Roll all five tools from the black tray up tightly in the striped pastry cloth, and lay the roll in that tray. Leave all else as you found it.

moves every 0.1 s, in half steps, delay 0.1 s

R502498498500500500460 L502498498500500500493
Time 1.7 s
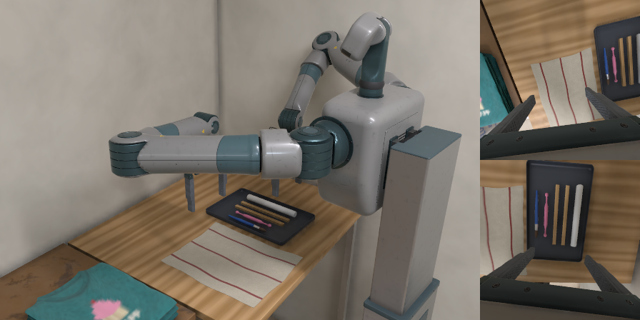C526 R543719640500600500568500573128e583600694 L473704589500600500568500573128e434627514

R497478494500500500460e508500503 L504506503
R486446486500500500460e512490502 L507518509500500500486
R471400476500500500460 L513538520500498500500
R456356468500500500460 L518556529500498500482
R445322458500500500478 L523574540
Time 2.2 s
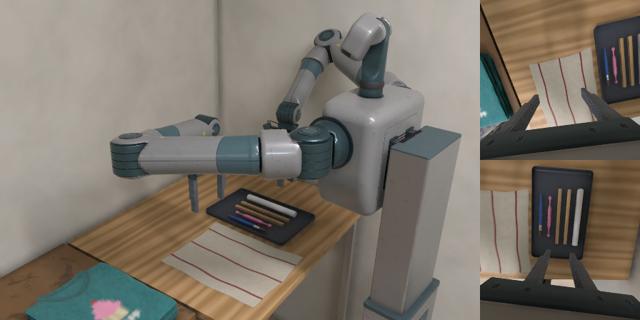C526 R540709638500600500568500573033e584597694 L474707590500600500568500574093e434629515

R438302451e502370446 L526586546502498500480
R437292447e503374438 L531592555502496502500
R435288448e503382434 L538592562502496502495
R431290448 L549584571
R424292449 L559574583502496500500
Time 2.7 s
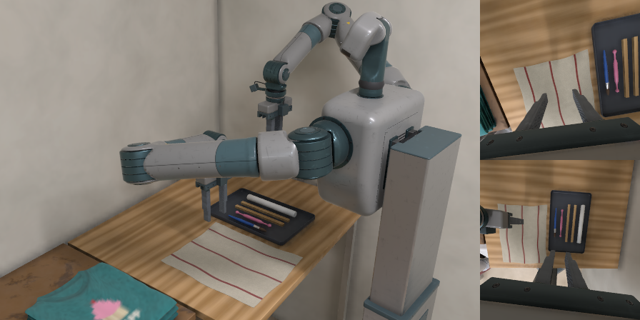C526 R527670629500600501568500573026e585573684 L479725601500600500566500575064e437640528

R414294448 L575560597
R407298446e461428418 L589546612502496500500
R402302448e450434408 L604534624
R400310450e441442403 L611524629
R407330455e438456407 L613520631502498500500
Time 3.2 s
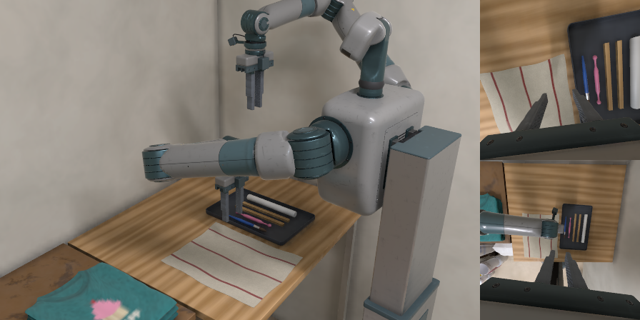C526 R509629619500600500568500573026e580556668 L495736622500600500564500577064e446650552

R422358463e443468417 L611518629502496500500
R447402472 L602516619
R470446486 L594514606
L578512590502498500500
L565510572
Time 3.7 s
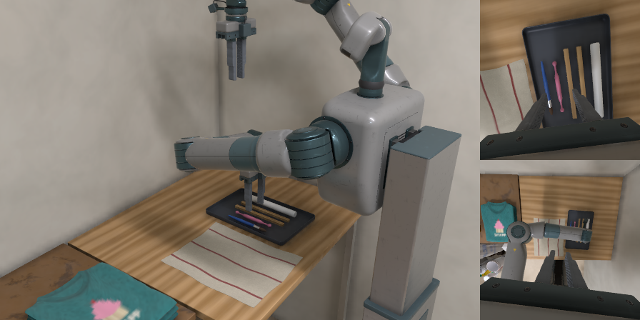C526 R497607613501600500568500573026e571549653 L515740646500600499563500578064e464656578

L545506551
hold
R501498496
hold
hold
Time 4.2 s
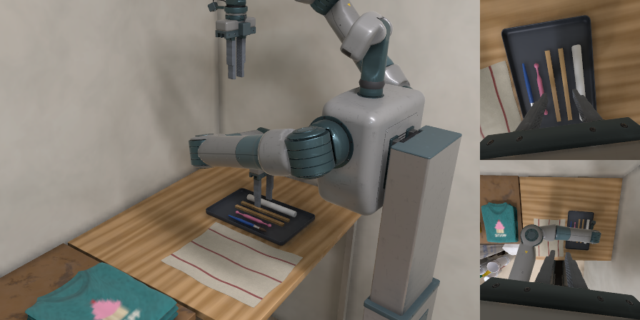C526 R496606613500600500568500573026e571549652 L523742655500600500562500578064e474657587

hold
hold
hold
L502496498
R503498496
hold
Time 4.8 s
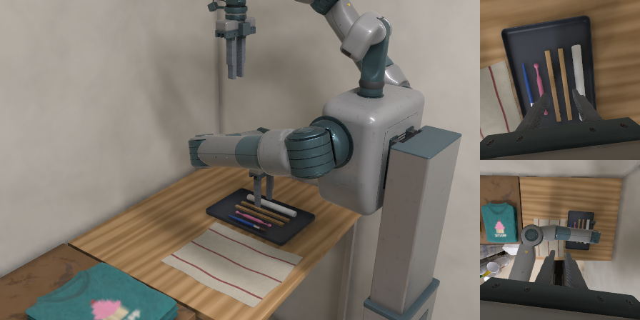C526 R496606613500600500568500573026e571549652 L523741655500600500562500578064e474657587

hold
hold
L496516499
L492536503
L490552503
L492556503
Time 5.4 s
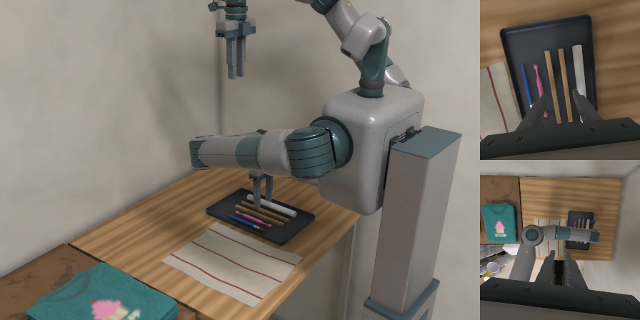C526 R496606613500600500568500573026e571548652 L522744655500600500562500578064e474658587

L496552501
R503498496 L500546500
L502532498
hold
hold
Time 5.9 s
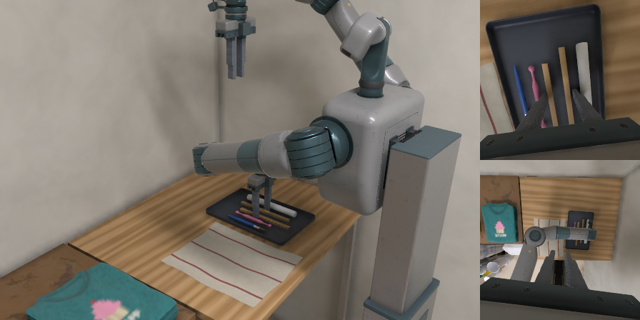C526 R496606613500600500568500573026e571548652 L521754656500600500562500578064e477664587

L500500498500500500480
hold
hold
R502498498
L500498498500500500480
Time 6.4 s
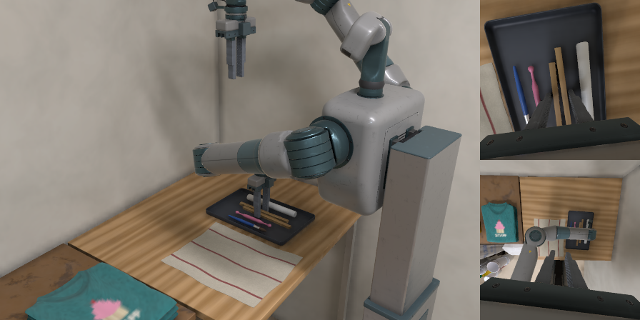C526 R496606613500600500568500573026e571548652 L521755656500600500562500578044e477664587

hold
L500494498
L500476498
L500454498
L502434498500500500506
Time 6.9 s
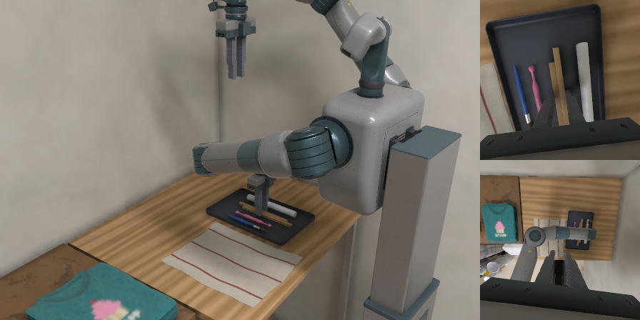C526 R496606613500600500568500573026e571548652 L521753656500600500562500578027e477664587

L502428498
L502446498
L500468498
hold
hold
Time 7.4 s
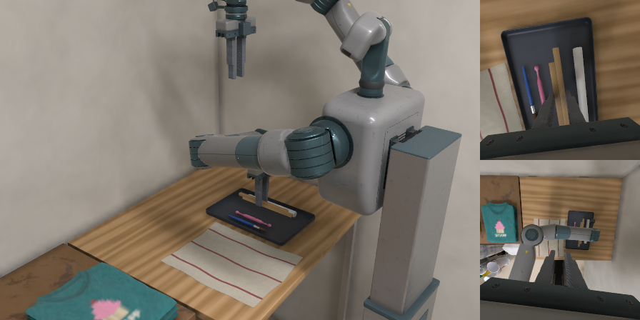C526 R497606613500600500568500573026e571548652 L521743656500600500562500578027e474658587

hold
L486490470
L470484439500496500500
L454484411500476500500
L446488397500454500500
L441494389500432500500
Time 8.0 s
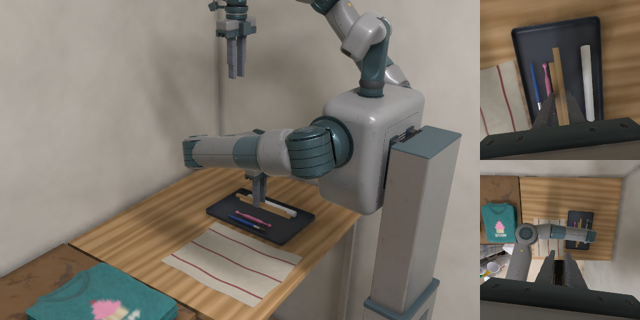C526 R497606613500600500568500573026e571548652 L517741649500600500560500580027e468656582

L440498384498420500500
L438500380498414500500
L438502380498410500500
L438502380498410500500
L438502380498410500500
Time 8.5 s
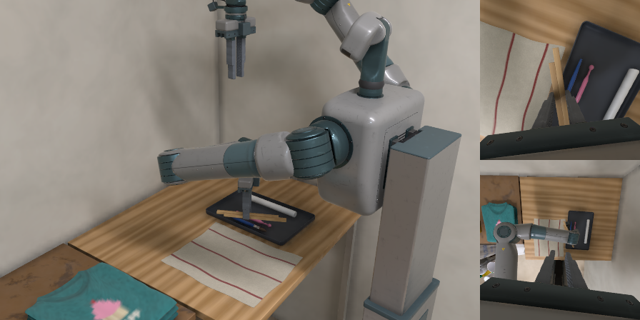C526 R496606613500600500568500573026e571548652 L505741626500600500511500599027e453659560

L438502380498410500500
L440504380500410500500
L440504382500410502500
L441506385500412502500
L449516400498424500500
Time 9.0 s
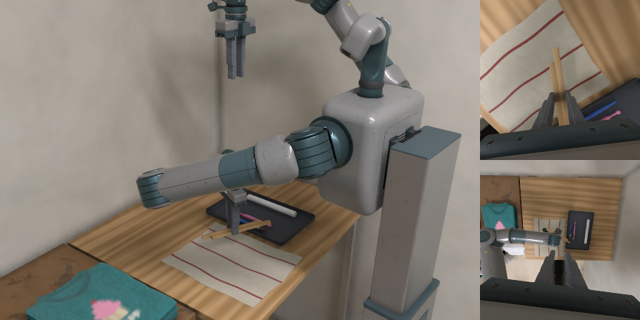C526 R496606613500600500568500573026e571548652 L492742602500600500450500587027e444663533

L459532419498438500500
L475550448498462500500
L487562474
L497558490
L502546498500498502515
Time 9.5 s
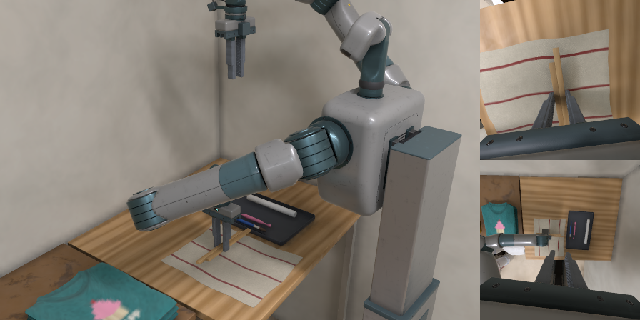C526 R496606612500600500568500573026e571549652 L484749587501600499421501561027e443667515

L502526500502498500506
L502514498502500500500
L502504498
L502496498
L502474500
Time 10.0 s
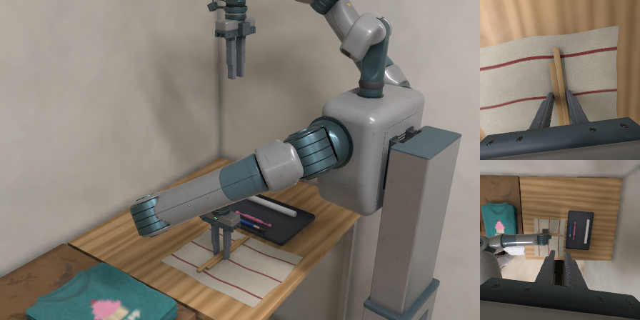C526 R496606613500600500568500573026e571548652 L484755587500600500420500560033e444670514

L503450505500502500500
L510434518500512500500e486464526
L520434533500528500507
L532450559500550502500
L543470583498570500505
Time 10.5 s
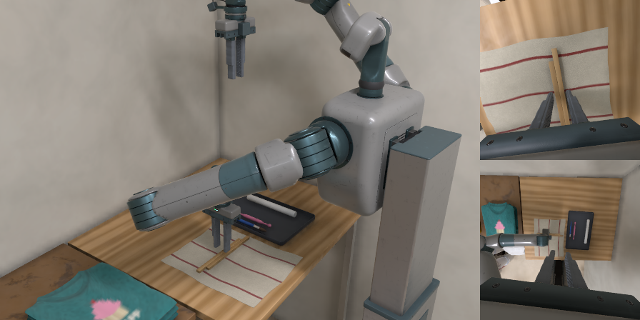C526 R496606613500600500568500573026e571549652 L485747589500600500424500565040e442666517

L551484600498582500500
L552490606498588500505
L554492607500590500500
L554492607502592500504
L554492607502592500500
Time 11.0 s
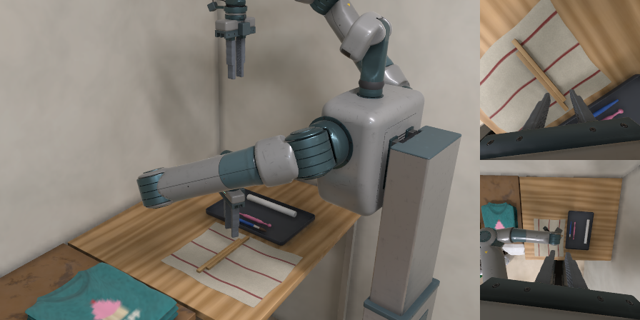C526 R496606613500600500568500573026e571549652 L493743607500600499468501595050e445662540

L554492607502592500505
L554492607502590500500
L552492604502590500504
L549492598502582500500
L543494585500572500500
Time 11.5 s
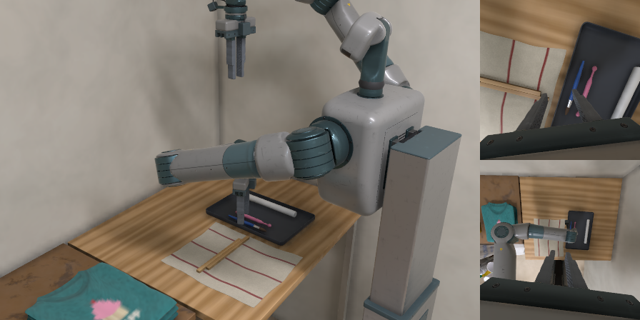C526 R496606613500600500568500573026e571548652 L504742629500600500530500595063e454658563

L530496557500548500500
L516496531502526500500
L507496509502510500500
hold
hold
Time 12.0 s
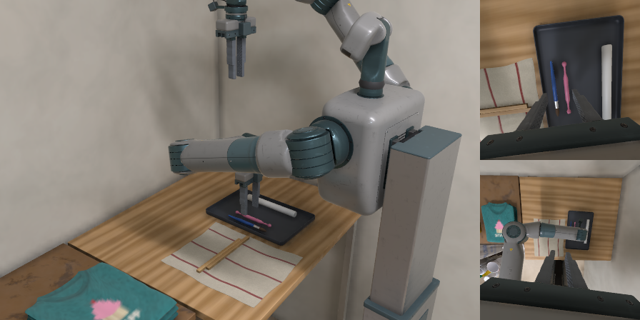C526 R497606613500600500568500573026e571548652 L509741640500600499560500580063e460656573

hold
L500518502500504500503
L500538502502508500500
L500554502502510500500
L500556500
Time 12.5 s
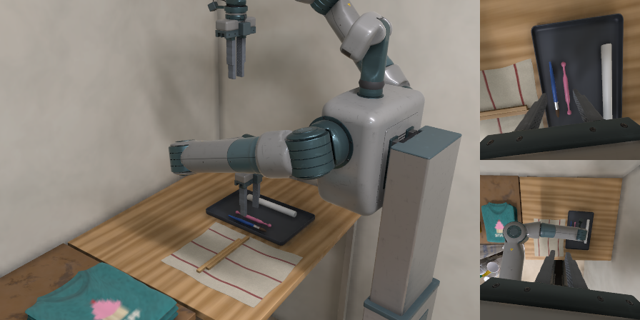C526 R496606613500600500568500573026e571548652 L509744641500600500562500579066e461657574

L500552500
L500546498
L500532498
hold
hold
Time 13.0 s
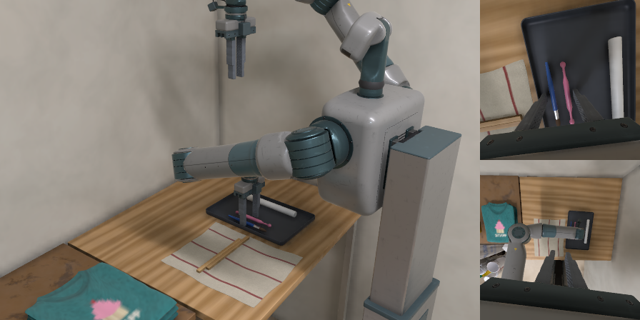C526 R496606613500600500568500573026e571548652 L509754641500600500564500577066e463663573

L502500498500500500478
hold
hold
hold
L500498500500500500478
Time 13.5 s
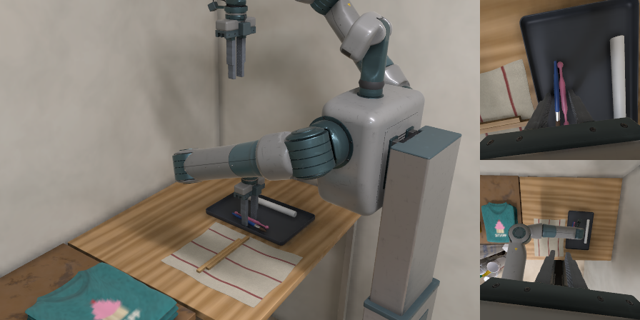C526 R496606613500600500568500573026e571548652 L509755641500600500564500577044e463663573

hold
hold
L502498498
L502494498
L502476498500500500507
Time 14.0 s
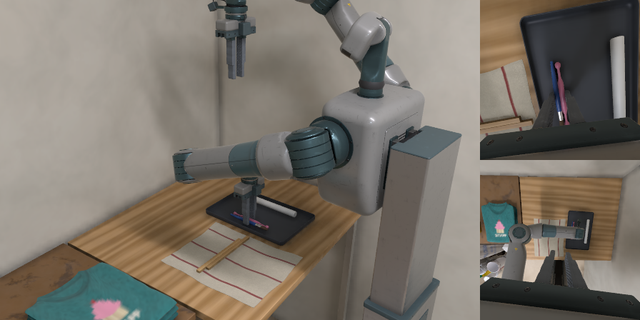C526 R496606613500600500568500573026e571548652 L509755641500600500564500577026e463663573

L502454498
L500434498
L502430498
L502446498
L502470498
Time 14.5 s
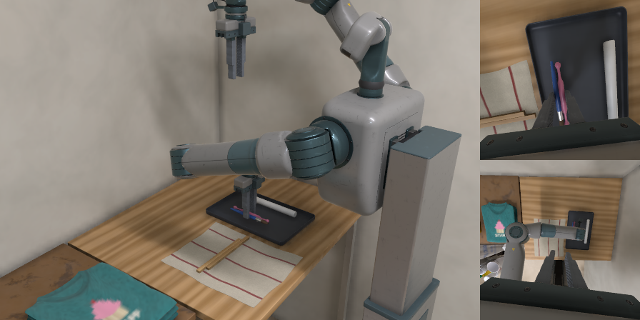C526 R496606613500600500568500573026e571548652 L509746641500600501564499577026e461658573

hold
hold
hold
hold
L494490469
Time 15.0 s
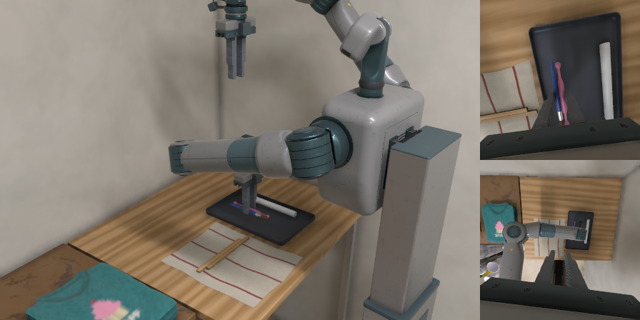C526 R496606613500600500568500573026e571548652 L509743641500600500564500577026e460656573

L486482440502496500500
L477482418506476501500
L476486410510450501500
L475492408514428502500
L475496406516418502500
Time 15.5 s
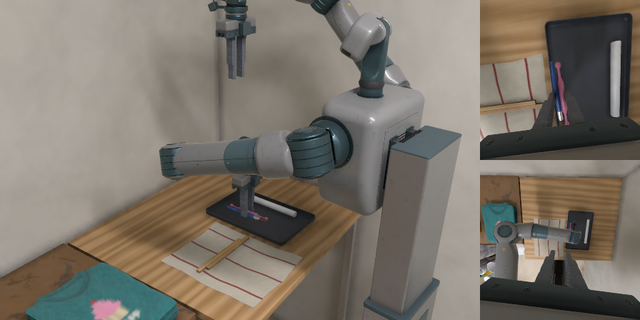C526 R496606613500600500568500573026e571548652 L506741631500600503555497583026e454656564

L473498403518412503500
L473498401518412503500
L472498399520410503500
L472498397520410503500
L472498397520410501500
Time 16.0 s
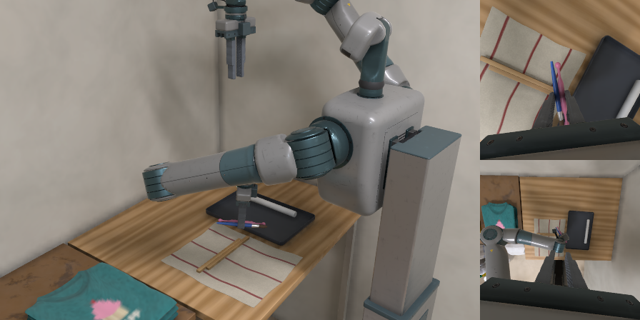C526 R496606613500600500568500573026e571549652 L500740611493599514500486599026e446663542

L470500397520410503500
L472500399518410503500
L471504403518412503500
L475516416516424502500
L479530432514440502500e514534427
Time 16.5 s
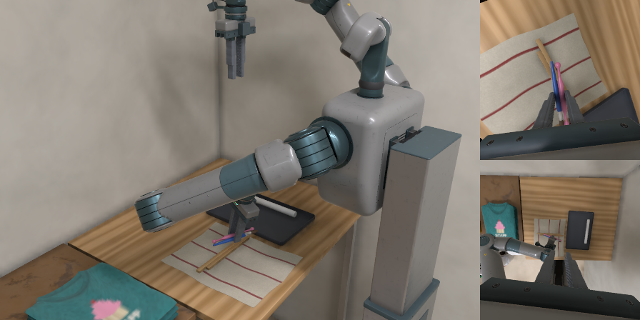C526 R496606613500600500568500573026e571549652 L494740591481596519443474578026e446673520

L485550460508462501500
L491562481
L495560495
L496548499500498502514
L498528500500500502505
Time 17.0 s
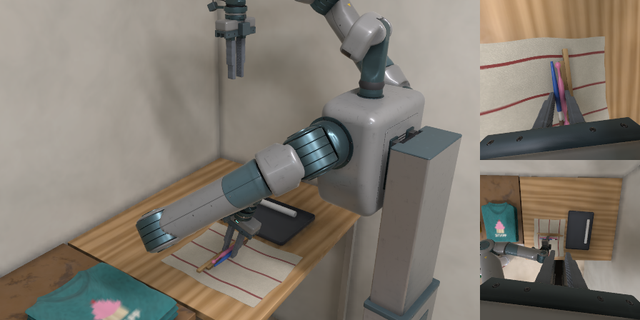C526 R496606613500600500568500573026e571549652 L490750582475595518424469557026e449679509

hold
hold
L504498501
L506484497
L511468495498500498500
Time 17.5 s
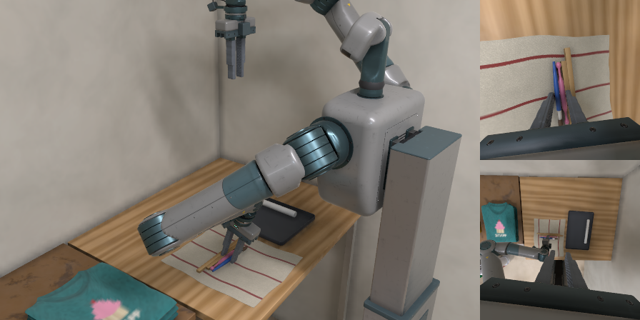C526 R496606613500600500568500573026e571549652 L490754582475595518424469557031e449681509

L509456495491500489500
L506452497483500477500
L500454500472500466500
L499456504468500457500
L499464506475500464500
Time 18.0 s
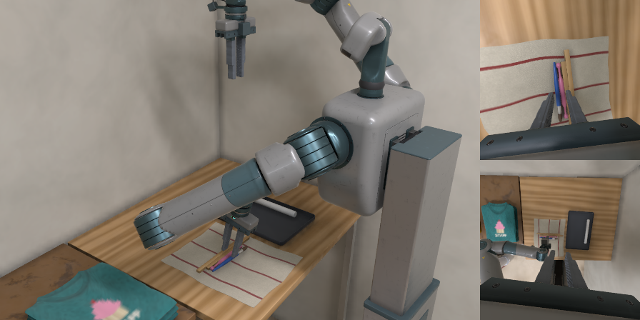C526 R496606613500600500568500573026e571549652 L491747581484598511422481559031e446675510

hold
hold
hold
L504498499
hold
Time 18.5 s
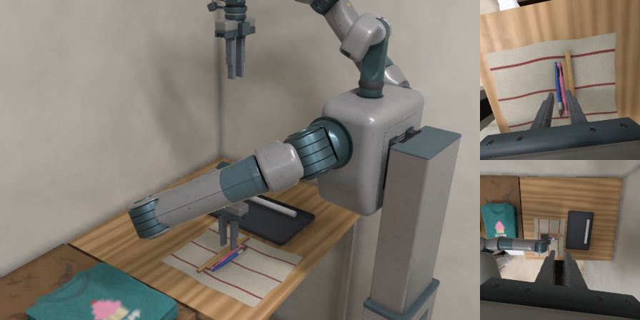C526 R496606613500600500568500573026e571549652 L490742582500600500420500560031e444670512

hold
hold
L504500503
hold
hold
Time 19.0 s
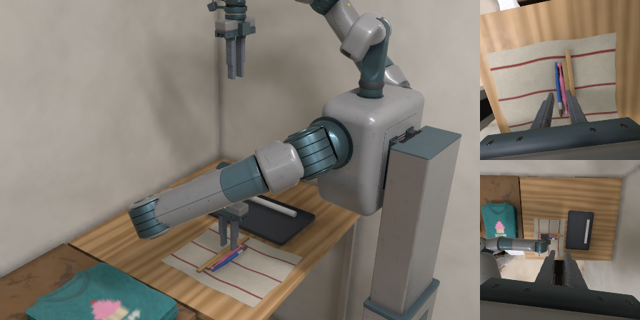C526 R496606613500600500568500573026e571549652 L490743582500600500420500560031e444670512

L504498501
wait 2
L515498522500512500500
L527496550500528500505
L544496587500548500500e511498611
L557496615500562500500
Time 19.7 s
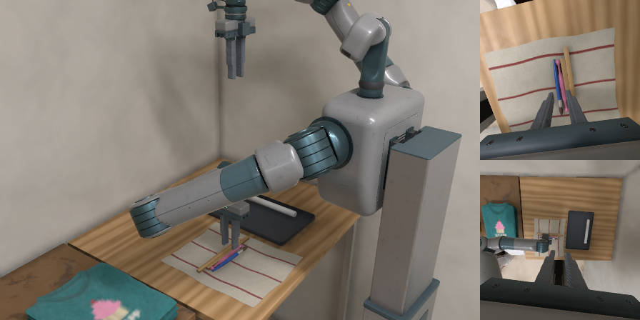C526 R496606612500600500568500573026e571549652 L492743585500600500424500564035e444671516

L570496637500574500500
L574494648500582502500
L578494652500584502500
L579494655502586500505
L579494655502586500500
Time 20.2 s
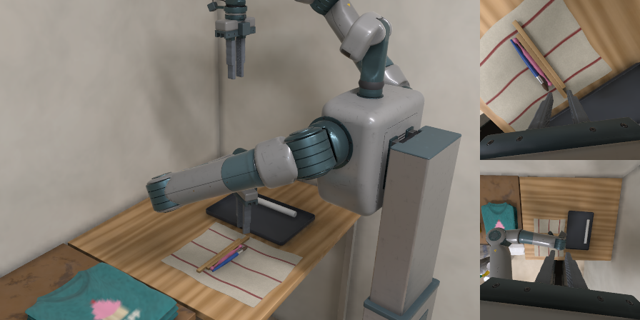C526 R496606613500600500568500573026e571549652 L504742611500600499464500593036e451669547

L579494657502586500500
L577494656502586500500
L577494654502586500500
L576494652502584500500
L573494644502580500500
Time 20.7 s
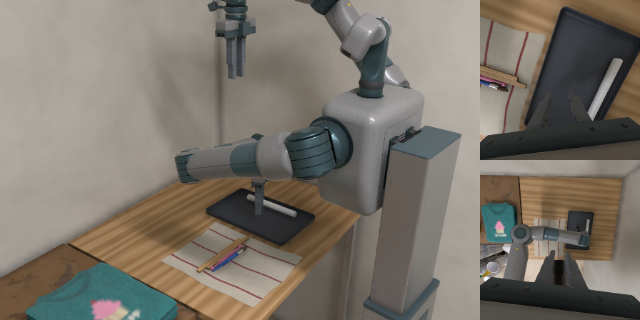C526 R496606613500600500568500573026e571549652 L519742643500600499523501597041e467663578

L562496622502568500504
L547496595502554498500
L530496559502534498497
hold
hold
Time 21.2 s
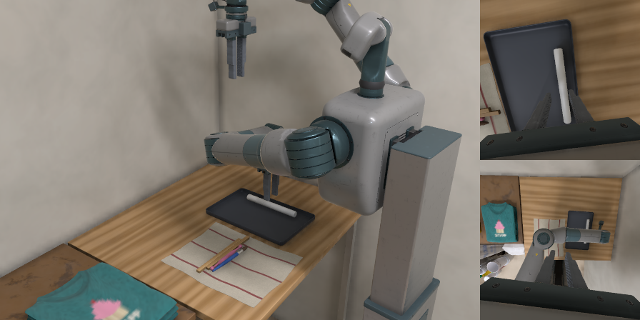C526 R497606613500600500568500573026e571549652 L531741666500600499563501578042e486659596

hold
L500498498502500500500
hold
hold
hold
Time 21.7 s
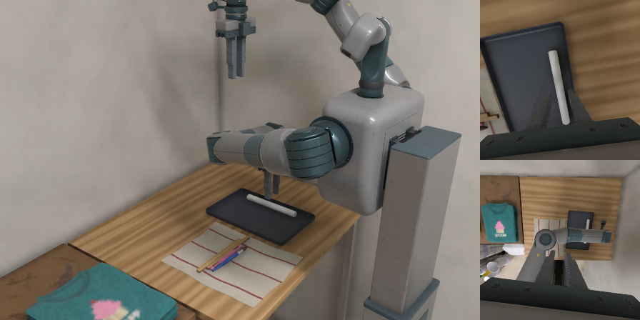C526 R496606613500600500568500573026e571549652 L532741668500600500565500576042e487658597

hold
hold
L497498495
hold
hold
hold
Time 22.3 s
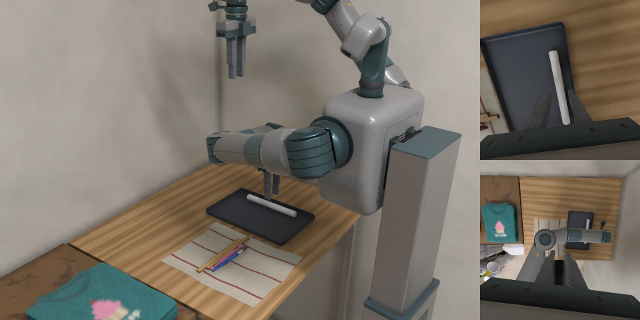C526 R497606613500600500568500573026e571549652 L531741668500600500565500576042e487659597

hold
L500516498500496500503
L500534500500494500500
L500548500500494500496
L500550500
L500548500
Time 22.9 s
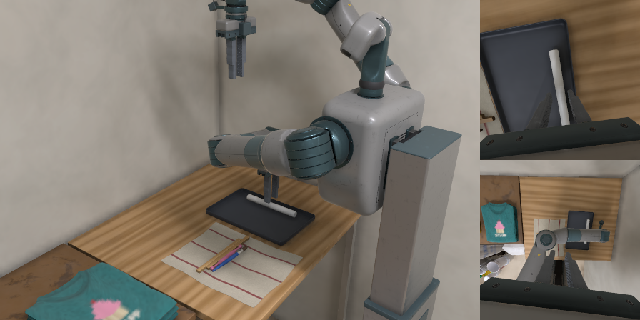C526 R497606613500600500568500573026e571549652 L531747668500600500563500578039e488661596

L502544498
L500530498
hold
hold
L500500498500500502481
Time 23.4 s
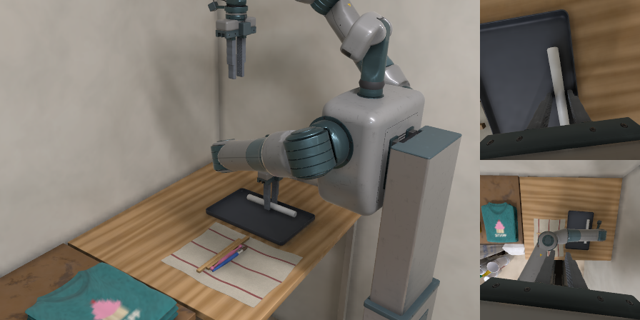C526 R497606613500600500568500573026e571549652 L531754668500600500563500578039e491665596

L500498498
hold
hold
L500494498502500500495
L500476498
